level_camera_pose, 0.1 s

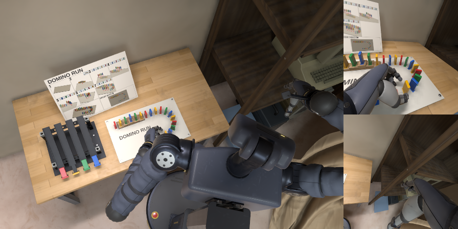R 514 884 447, 0 100 0, 19 0 98, 96, tips 15 -12 123, 21 106 124, 4 106 125, -13 107 122, -28 104 102. L 83 1429 483, 65 70 28, 39 1 -92, 23, tips 16 -21 124, 15 -73 125, 7 -43 74, -10 -40 65, -22 -39 58. Base. Camera 1470, 8 92 39, 100 -9 0
R629721362500600500519500598096t500500500i500500500m500500500r500500500l500500500 L521857371565570528539501408023t500500500i500500500m500500500r500500500l500500500 B500500500

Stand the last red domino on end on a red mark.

R628721362 L513853367563572528542498409023t499500500i500501500l501500501
